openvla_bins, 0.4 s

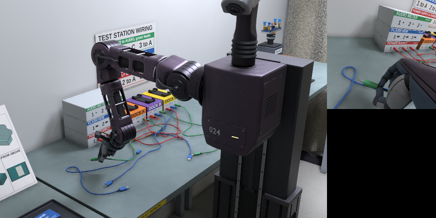R -236 188 1519, -46 85 26, -15 -36 92, 0, tips 14 30 91, 16 44 92, 5 37 54, -8 36 48, -18 35 44. Base. Camera 1642, 1 -93 -37

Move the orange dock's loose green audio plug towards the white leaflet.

128 127 128 128 128 128 0 128 128 128 128 128 128 128 128 128 128 128 128 128 128 128 130 127 128
